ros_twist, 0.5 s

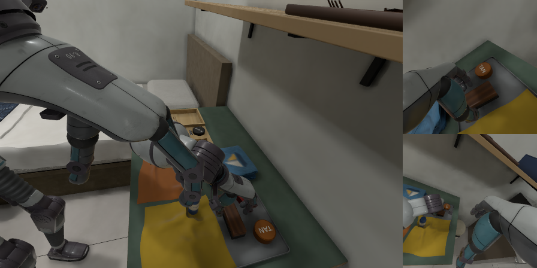R 666 -196 394, 0 0 -100, 100 0 0, 119, tips 21 -14 152, 30 130 154, 6 130 155. L 876 -2 46, -1 1 -100, -94 -33 1, 66, tips 21 -14 153, 33 -101 154, 9 -101 154. Base. Camera 748 -351 590, 0 81 -59, 99 6 8

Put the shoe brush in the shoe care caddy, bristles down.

right_twist: {linear: {x: 0.000, y: 0.000, z: 0.000}, angular: {x: 0.00, y: 0.00, z: 0.00}}
right_gripper: {position: 0.119}
right_thumb: {thumb_x: 0.000, thumb_y: 0.000, thumb_z: 0.000}
right_index: {index_x: 0.000, index_y: 0.000, index_z: 0.000}
right_middle: {middle_x: 0.000, middle_y: 0.000, middle_z: 0.000}
left_twist: {linear: {x: -0.001, y: 0.001, z: -0.010}, angular: {x: 0.00, y: 0.00, z: 0.00}}
left_gripper: {position: 0.059}
left_thumb: {thumb_x: 0.000, thumb_y: -0.006, thumb_z: 0.000}
left_index: {index_x: 0.000, index_y: 0.011, index_z: 0.001}
left_middle: {middle_x: 0.000, middle_y: 0.010, middle_z: 0.000}
cmd_vel: {linear: {x: 0.000, y: 0.000}, angular: {z: 0.000}}
